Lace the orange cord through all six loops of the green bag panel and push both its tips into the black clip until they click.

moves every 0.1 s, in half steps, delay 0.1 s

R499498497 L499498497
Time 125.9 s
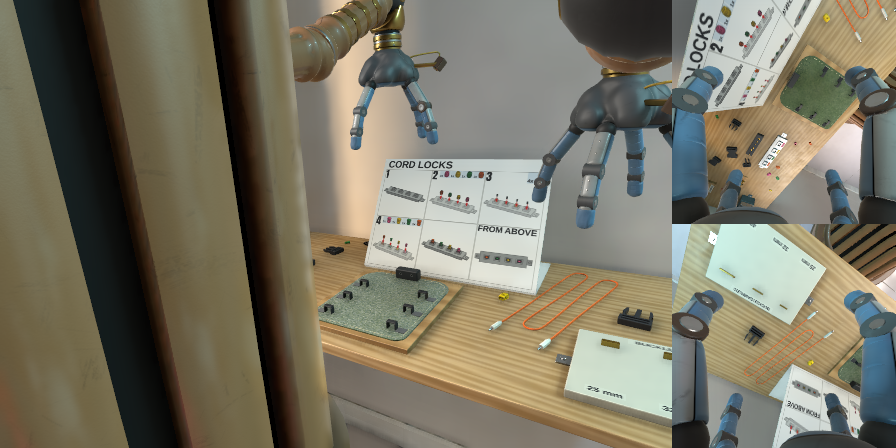C516 R601545405500600500434500575196t500390679i609500679m500609679r391500679e547485316 L529521488500600500566500425195t500610679i610500679m500390679r390500679e470485409

Li503500499r497500499
Li513500495r487500495
Li523500489r477500489
Li529500483r471500483
Li523500484r477500484
Li513500490r487500490
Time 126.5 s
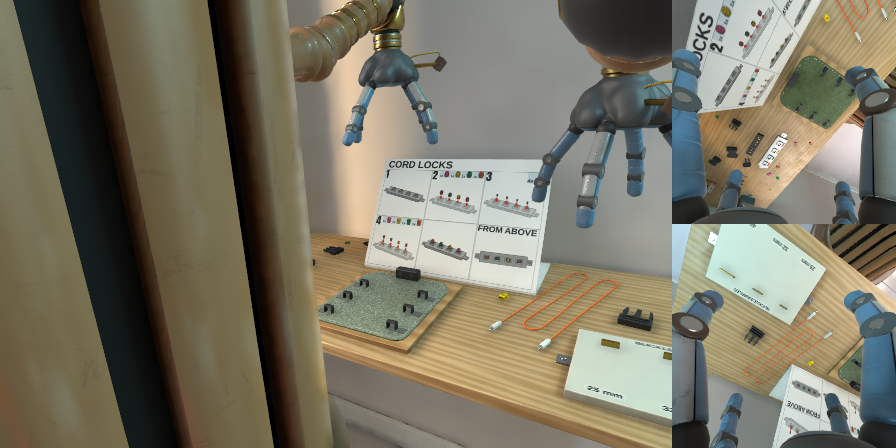C516 R601545405500600500434500575196t500390679i609500679m500609679r391500679e547485316 L529521488500600500566500425195t500610679i637500665m500390679r363500665e470485409

Li506500495r494500495
hold
Lr494500494
hold
Lr509500508
Lr513500510
Lr516500512
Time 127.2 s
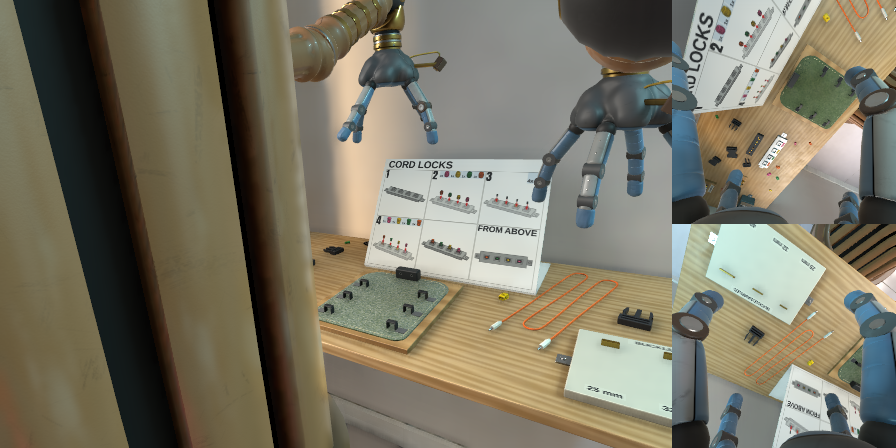C516 R601545405500600500434500575196t500390679i609500679m500609679r391500679e547485316 L529521488500600500566500425195t500610679i644500659m500390679r356500660e470485409

Lr517500511
Lr517500510
Lr518500509
Lr519500508
Lr519500507
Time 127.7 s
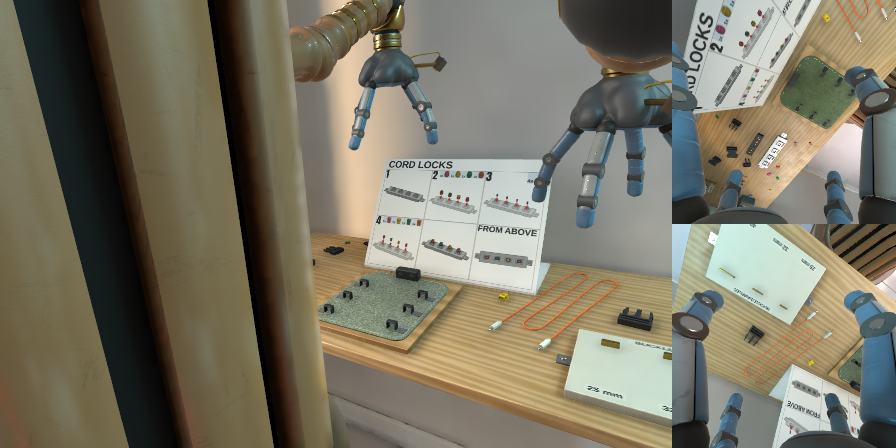C516 R601545405500600500434500575196t500390679i609500679m500609679r391500679e547485316 L529521488500600500566500425195t500610679i644500659m500390679r388500680e470485409

Lr519500506
Lr520500505
Lr520500504
Lr520500503
Lr520500502
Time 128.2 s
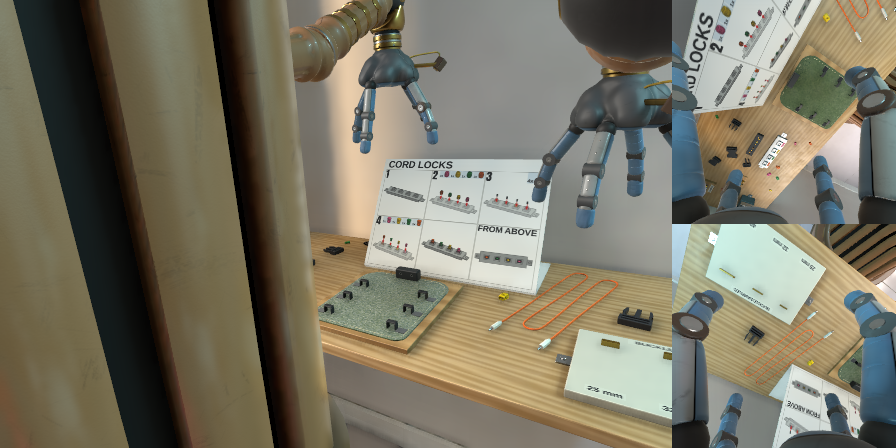C516 R601545405500600500434500575196t500390679i609500679m500609679r391500679e547485316 L529521488500600500566500425195t500610679i644500659m500390679r420500691e470485409

Lr520500501
L498496495r520500500
Lr520500499
Lr520500498
Lr520500497
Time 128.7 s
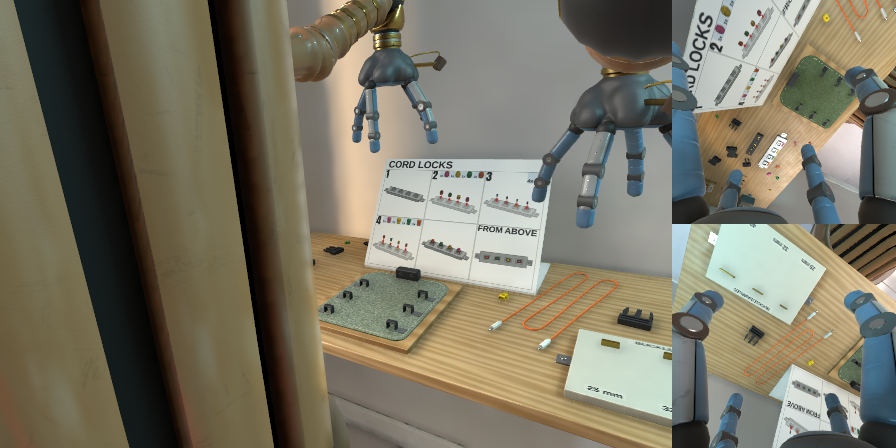C516 R601545405500600500434500575196t500390679i609500679m500609679r391500679e547485316 L529521487500600500566500425195t500610679i644500659m500390679r451500692e470485408

Lr520500496
Lr520500495
Lr519500494
Lr519500493
Lr518500492
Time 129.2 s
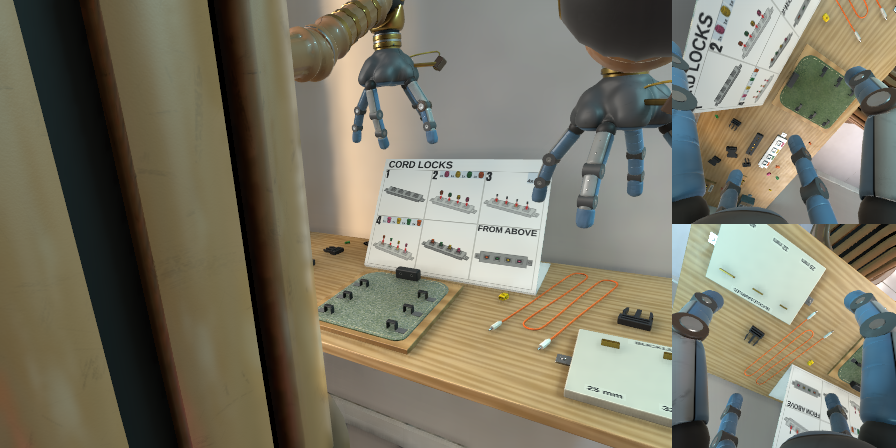C516 R601545405500600500434500575196t500390679i609500679m500609679r391500679e547485316 L529521487500600500566500425195t500610679i644500659m500390679r481500687e470485408

Lr515500493
Lr510500494
Lr507500495
Lr505500496
Lr506500495
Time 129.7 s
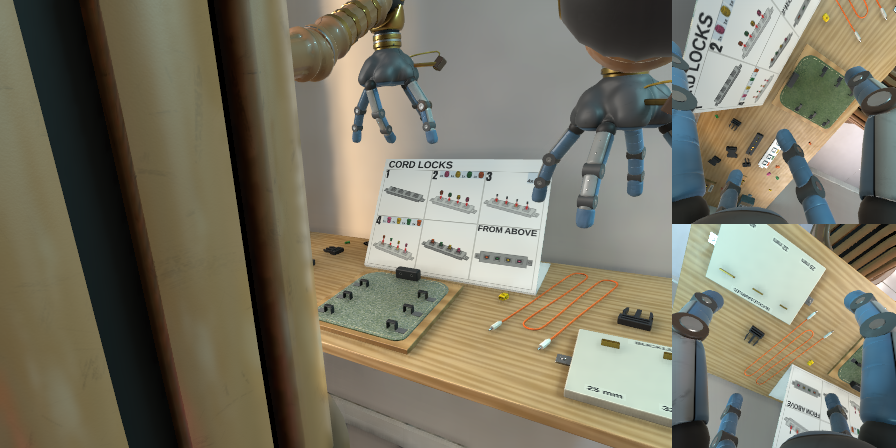C516 R601545405500600500434500575196t500390679i609500679m500609679r391500679e547485316 L529521487500600500566500425195t500610679i644500659m500390679r502500676e470485408

Lr506500495
Lr505500495
Lr505500495
Lr504500495
Lr504500495
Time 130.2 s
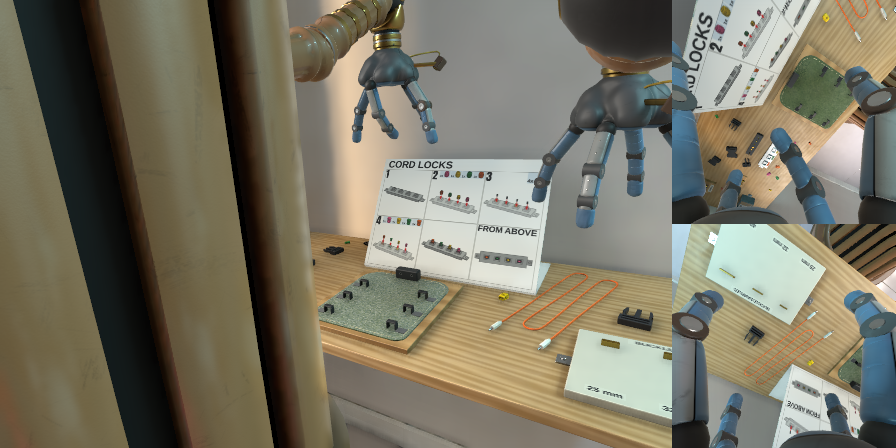C516 R601545405500600500434500575196t500390679i609500679m500609679r391500679e547485316 L529521487500600500566500425195t500610679i644500659m500390679r512500667e470485408

Lr504500495
Lr504500495
Lr504500494
Lr504500495
Lr503500495
Lr503500494
hold
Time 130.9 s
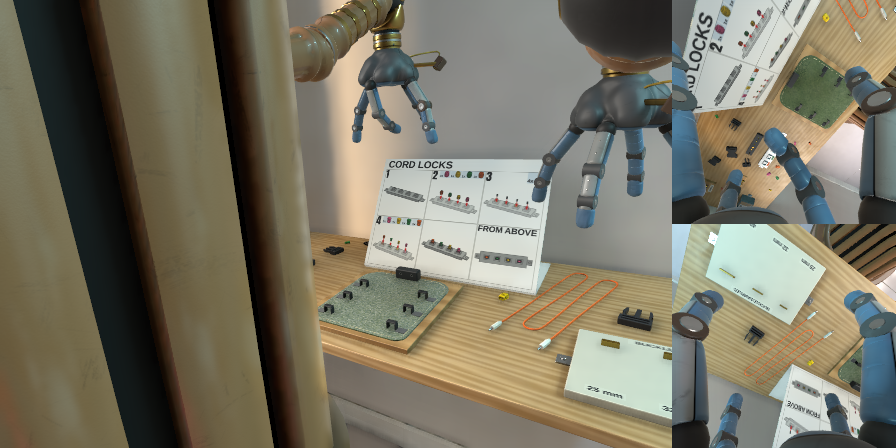C516 R601545405500600500434500575196t500390679i609500679m500609679r391500679e547485316 L529521487500600500566500425195t500610679i644500659m500390679r520500657e470485408

Lr502500495
Lr503500494
Lr502500494
Lr502500494
Rt500500499i498500500m500498500r487500494 Lr502500494
Rt500517505i481500505m500481505r485500492 Lr502500494
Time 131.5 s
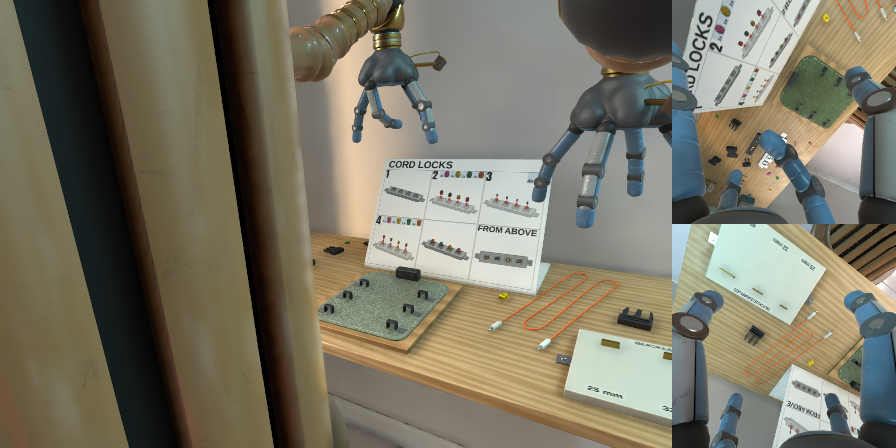C516 R601545405500600500434500575196t500390679i609500679m500609679r391500679e547485316 L529521487500600500566500425195t500610679i644500659m500390679r524500646e470485408

Rt500530508i481500505m500481505r485500492 Lr502500494
Rt500530507i481500505m500481505r486500492 Lr501500494
Rt500530504i481500503m500481503r486500491 Lr501500494
Rt500530501i481500502m500481502r488500491 Lr501500494
Rt500530499i481500501m500481501r491500493 Lr501500494
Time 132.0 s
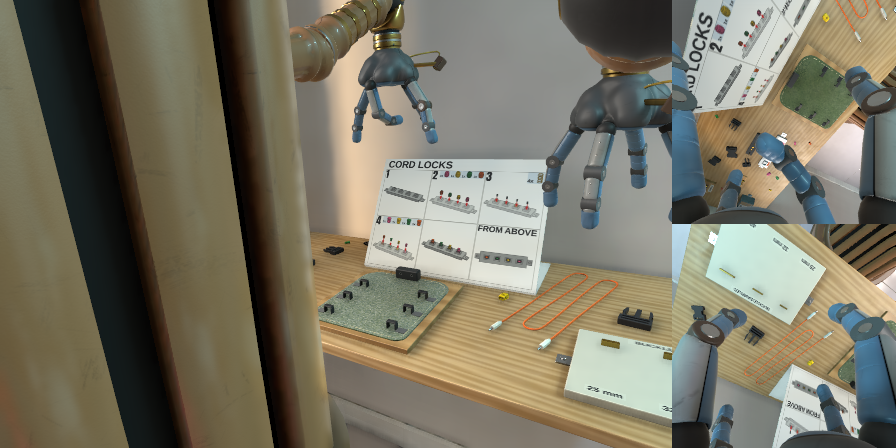C516 R601545405500600500434500575142t500425687i586500685m500586685r369500668e547485316 L529521487500600500566500425195t500610679i644500659m500390679r526500637e470485408

Rt500530496i481500500m500481500 Lr501500494
Rt500526494i481500499m500481499 Lr500500494
Rt500519494i481500498m500481498 Lr500500494
Rt500511495i481500497m500481497 Lr500500494
Rt500505497i481500496m500483497 Lr500500494
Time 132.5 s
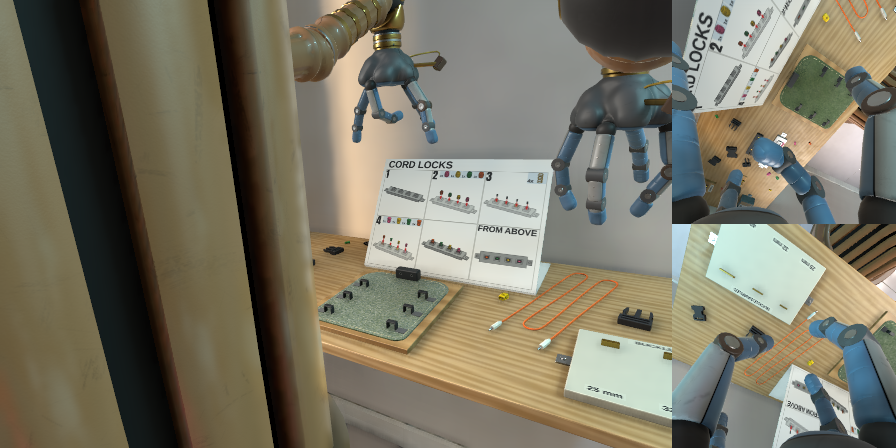C516 R601545405500600500434500575072t500467683i559500685m500559685r360500661e547485316 L529521487500600500566500425195t500610679i644500659m500390679r527500628e470485408

Ri482500495m500485498 Lr500500494
Ri482500495m500487498 Lr499500494
Ri483500493m500487497 Lr499500494
R500498496i483500492m500488497 Lr499500494
Ri484500492
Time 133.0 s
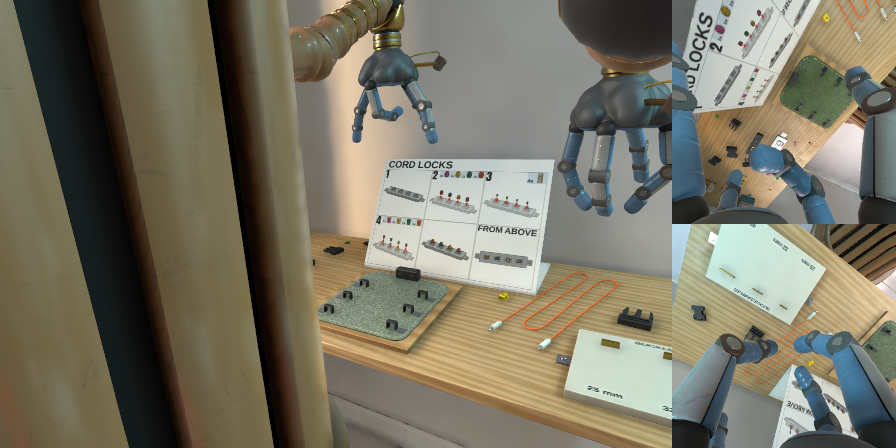C516 R601545405500600500434500575039t500475679i528500678m500533681r360500661e547485316 L529521487500600500566500425195t500610679i644500659m500390679r527500617e470485408

Ri484500491
Ri485500490
Ri485500489
Ri486500489
R500498496i487500488
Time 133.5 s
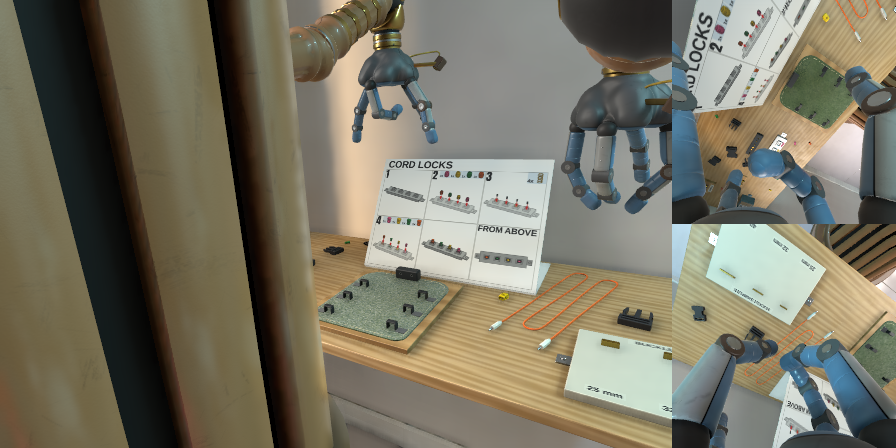C516 R601544405500600500434500575031t500475679i504500663m500525679r360500661e547485316 L529521487500600500566500425195t500610679i644500659m500390679r526500614e470485408

R501498492i488500487 B500501501
R504498489i489500487 B500502503
R507500488500502500500i489500486 B500503504
R509500484i490500486 B500504505
R511498478500502500500i491500486 B500506506
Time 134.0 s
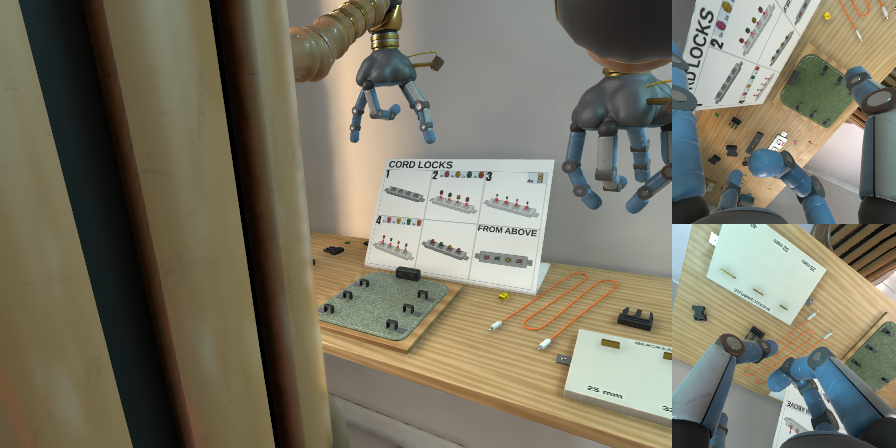C516 R602544405500600500434500575031t500475679i486500644m500525679r360500661e546485316 L528521488500600500567500426195t500610679i644500659m500390679r526500614e469485409

R514498476500504500500i492500485 B500507507
R517498474500504500500i493500485 B500507508
R518498471500504500500i496500488 B500508509
R520500465500504500500i498500491 B500509510
R524500462501504498500i500500493 B500510511
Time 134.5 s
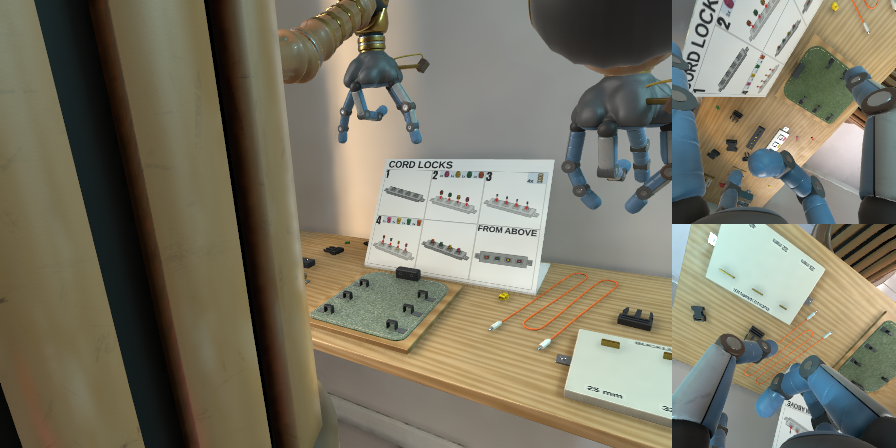C516 R601544405500600500434500575031t500475679i474500622m500525679r360500661e543486319 L520521492500600500569500427195t500610679i644500659m500390679r526500614e464485411

R525498460501504498500i501500494 B500510512
R526498457498506499500 B500511513
R529500454498506499500 B500512514
R531500454500506500500 B500513515
R532498452500506500500 B501514516
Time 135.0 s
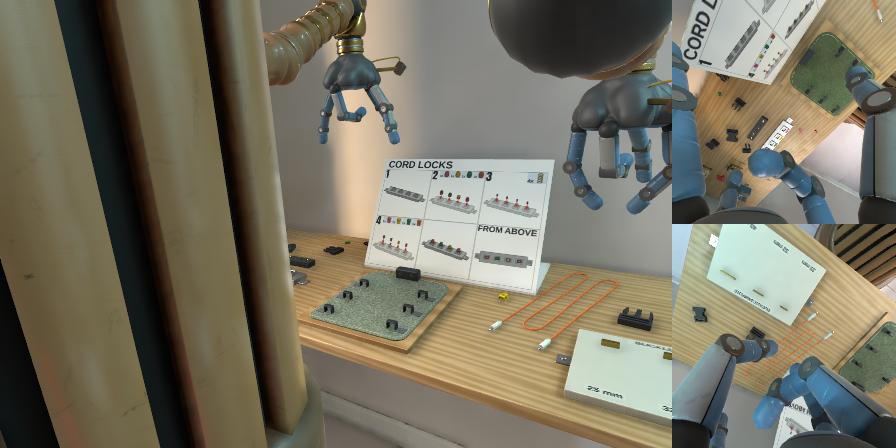C516 R602544404500600500434500575030t500475679i474500614m500525679r360500661e538487322 L509521499500600500572500431195t500610679i644500659m500390679r526500614e456485415

R532498448500506500500t500501500 B501514517
R534500447500508500500t500502499 B500515517
R538498444498508499500 B499515517
R536498441498506499500 B500515518
R535498441500508500500 B500516519
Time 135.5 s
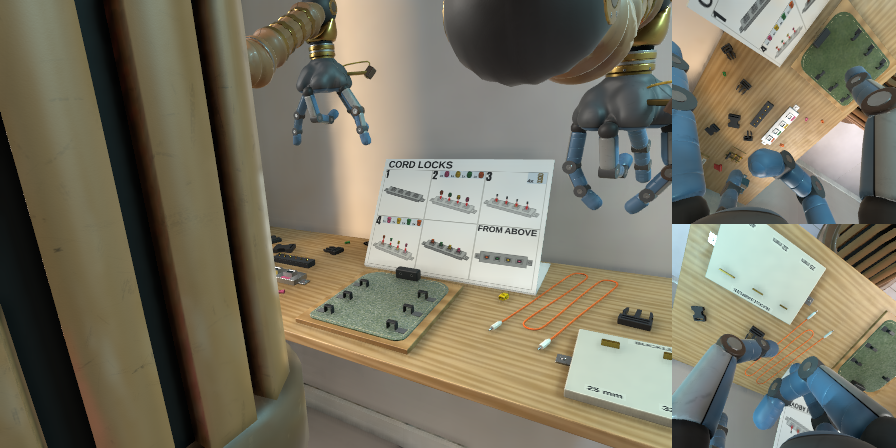C516 R602544405500600500434500575029t500477678i474500614m500525679r360500661e532487328 L492521507500600500577500436195t500610679i644500659m500390679r526500614e445485420

R539500440500508500500 B500517519
R539500440498508499500 B500517518
R539498440499508497500 B500516519
R539498440501508498500 B500516520
R541498437500508500500 B500517520
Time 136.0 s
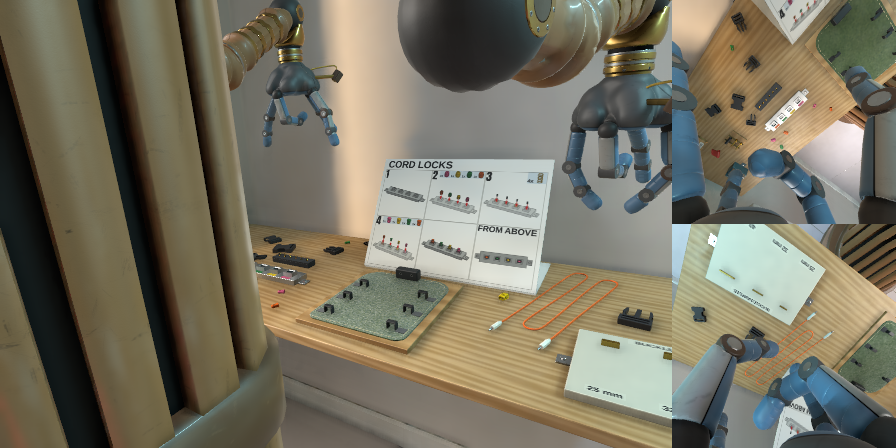C516 R602544405500600500434500575029t500477678i474500614m500525679r360500661e525488335 L473521514500600500581500441195t500610679i644500659m500390679r526500614e432485424

R541500437498508499500 B500517519
R537500439498508499500 B500517519
R537498439500508500500 B500517519
R539498440500506500500 B500517519
R539498440498506499500 B500516519
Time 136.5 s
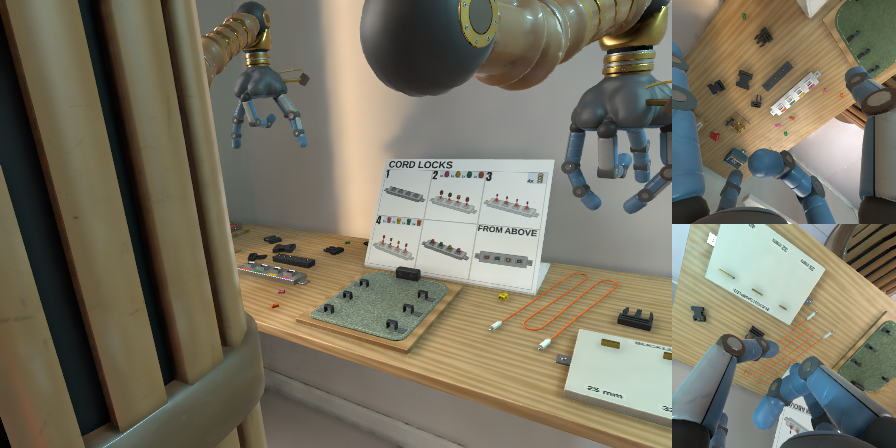C516 R601544405500600500434499575029t500477678i474500614m500525679r360500661e518488343 L453521520500600500585500448195t500610679i644500659m500390679r526500614e419485427

R538498444498508499500 B500515518
R536500443500508500500 B500515517
R535500445501508498500 B500515517
R534498447499508497500 B500515517
R532498448498506499500 B501514516
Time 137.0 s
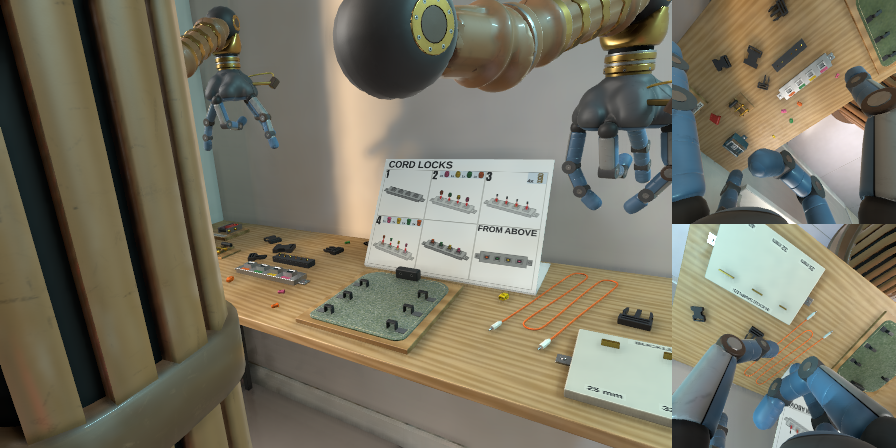C516 R601545405500600501434499575029t500477678i474500614m500525679r360500661e513488351 L434520524500600500589500454195t500610679i644500659m500390679r526500614e406485429

R530498452500506500500 B501513515
R529500455500506500500 B500513515
R529500455 B500512514
R525498458498504499500 B500511513
R524496462501506498500 B500510512
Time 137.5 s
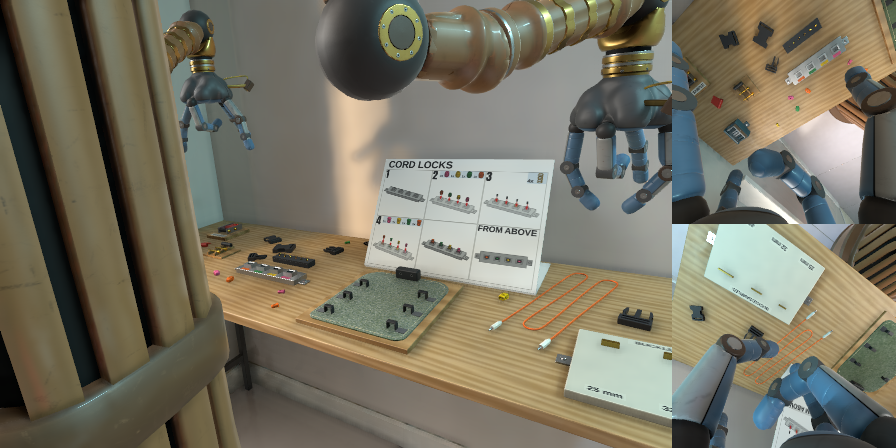C516 R601545405500600500434500575029t500477678i474500614m500525679r360500661e509488359 L417521527500600500591500459195t500610679i644500659m500390679r526500614e396485431

R522498466501506498500 B500510511
R520500467 B500509510
R517498473498502499500 B500508509
R514498476500504500500 B500506508
R513500477500504500500 B500506506
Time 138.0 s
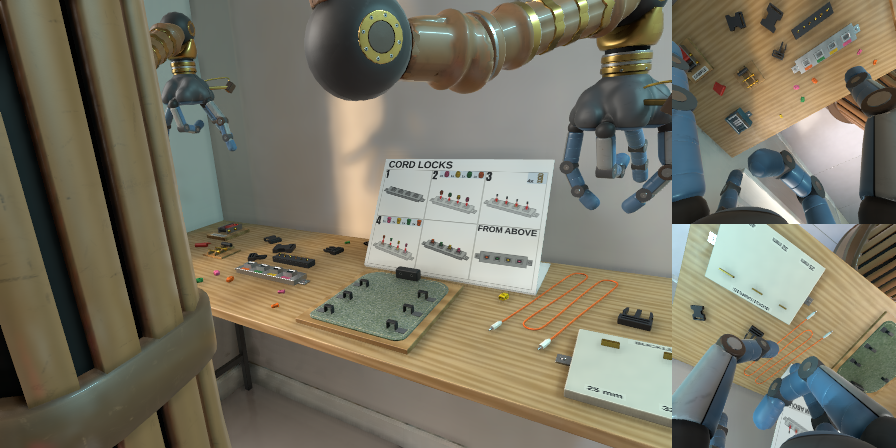C516 R601544405500600500434500575029t500477678i474500614m500525679r360500661e506487365 L406521528500600500593500463195t500610679i644500659m500390679r526500614e388485431

R512500481 B500505505
R509498484 B500504504
R504498489500502500500 B500502504
R503498493 B500502502
R501498496
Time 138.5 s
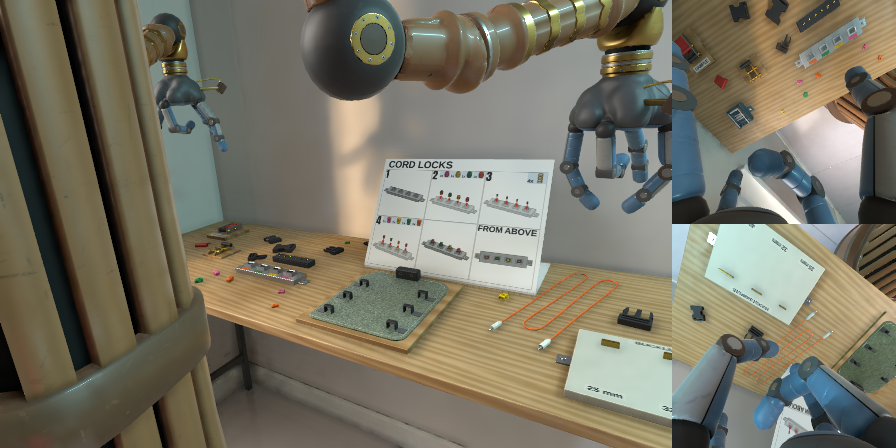C516 R601545405500600500434500575029t500477678i474500614m500525679r360500661e505487367 L400520528500600500594500465195t500610679i644500659m500390679r526500614e385485431

hold
hold
R490510504501500498500
R478522511
R465534516503500497500
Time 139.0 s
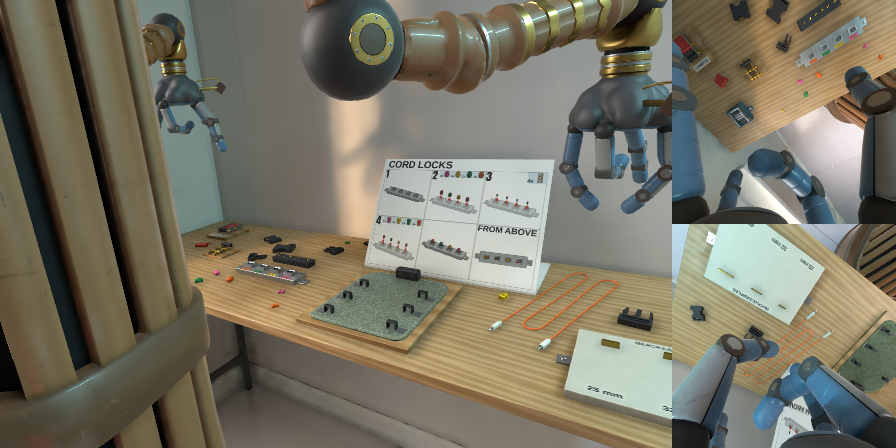C516 R600545405500600500434500575029t500477678i474500614m500525679r360500661e504487367 L400520528500600500594500465195t500610679i644500659m500390679r526500614e384485431

R457544522504502495500
R455548525505502493500
R455550527507500494500
R455550525507500494500
R455550525505500493500
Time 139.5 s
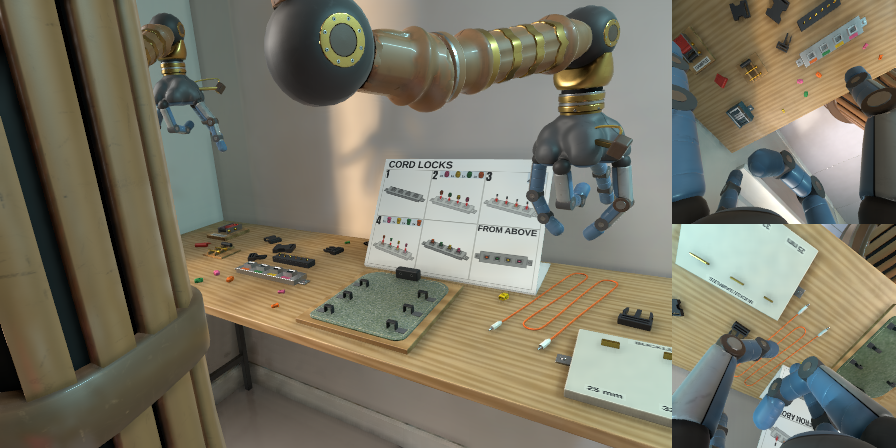C516 R591556411504600503435500576029t500477678i474500614m500525679r360500661e495488360 L400520528500600500594500465195t500610679i644500659m500390679r526500614e384485431

R456548523505502493500
R456548523506502496500
R456548523506500496500
R456548523507500494500
R459550522505500493500
